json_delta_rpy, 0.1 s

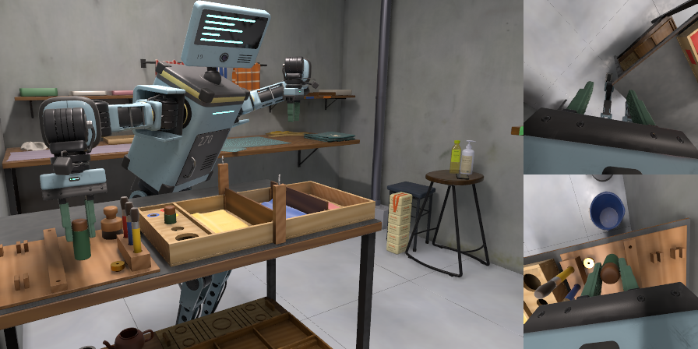R 312 -848 104, 14 -10 -98, -59 -81 0, 29. L 402 165 257, 0 0 -100, -2 -100 0, 60. Base. Camera 927 -1371 377, -39 90 -21, 92 40 -1

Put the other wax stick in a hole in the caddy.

{"right": {"position": {"x": 0.9, "y": 3.0, "z": 20.5}, "grip": 0.23}}
